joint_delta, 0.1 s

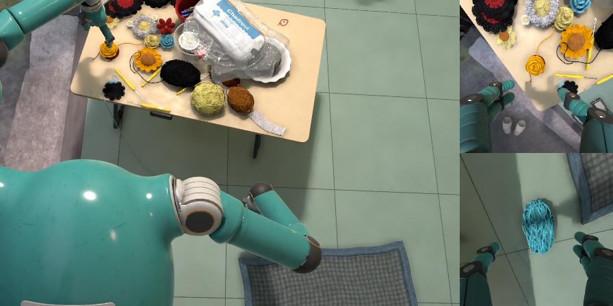R joints 11 58 -12 101 42 -52 -144, 278 -438 127, 0 0 -100, -98 20 0, 120, tips 0 -69 146, 12 68 147, -12 68 147. L joints 130 40 -77 60 -92 88 -86, 710 60 485, 0 0 -100, -70 -72 0, 69, tips 0 44 146, 12 -42 147, -12 -43 147. Torso joints 55. Camera -155 -209 1877, 34 -8 -94, 1 -100 9

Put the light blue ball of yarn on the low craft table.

R508494491486497507492501t500499500i500500500m500500500 L500500500500500500500501t500500500i500500500m500500500
